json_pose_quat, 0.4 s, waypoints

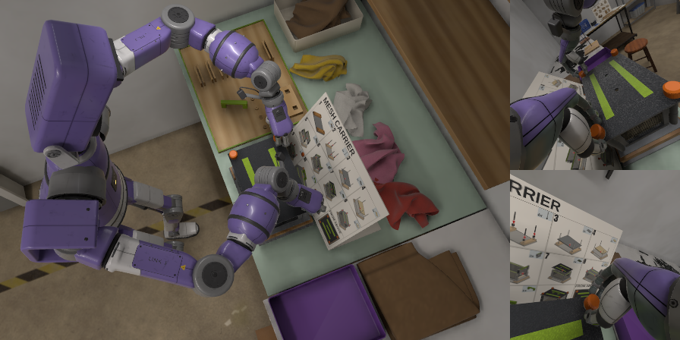R 577 -78 188, 0 -1 -100, 94 -34 0, 28, tips 15 24 124, 24 67 125, 6 67 125, -10 42 57. L 507 154 190, 0 2 -100, -35 94 2, 27, tips 16 -24 124, 23 -65 125, 6 -67 125, -10 -42 56. Base. Camera 454 -413 1414, -2 35 -94, 100 -8 -5
{"right": {"position": [0.577, -0.078, 0.188], "rotation": [0.003, 0.820, 0.573, -0.002], "gripper": 0.028, "thumb": [0.015, 0.024, 0.124], "index": [0.024, 0.067, 0.125], "middle": [0.006, 0.067, 0.125], "ring": [-0.010, 0.042, 0.057]}, "left": {"position": [0.507, 0.154, 0.190], "rotation": [0.001, 0.175, -0.984, -0.009], "gripper": 0.027, "thumb": [0.016, -0.024, 0.124], "index": [0.023, -0.065, 0.125], "middle": [0.006, -0.067, 0.125], "ring": [-0.010, -0.042, 0.056]}, "base": [0.000, 0.000, 0.000]}

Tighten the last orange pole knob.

{"right": {"rotation": [-0.002, 0.536, 0.844, -0.004], "gripper": 0.027, "thumb": [0.015, 0.025, 0.124], "middle": [0.007, 0.068, 0.125], "ring": [-0.010, 0.041, 0.066]}, "left": {"rotation": [0.000, 0.465, -0.885, -0.005], "gripper": 0.026, "thumb": [0.016, -0.025, 0.124], "index": [0.024, -0.064, 0.125]}, "base": [-0.001, 0.000, 0.000]}
